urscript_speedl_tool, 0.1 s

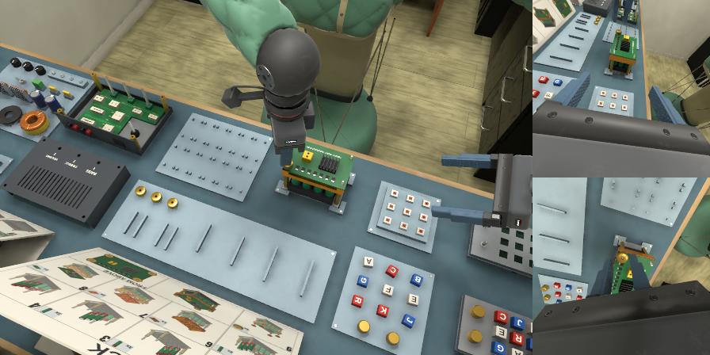R 25 569 397, 0 100 0, -11 0 99, 28. L 293 561 320, -85 41 34, 37 0 93, 96. Base. Camera 698, -1 86 52, 100 1 0

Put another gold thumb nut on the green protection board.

speedl(in_tool([0.149, 0.019, 0.031, -0.01, 0.01, -1.49]), a=5) # right
rq_move(191) # right
speedl(in_tool([0.000, 0.000, 0.000, 0.00, 0.00, 0.00]), a=5) # left
rq_move(32) # left
set_base([0.000, 0.000, 0.00])
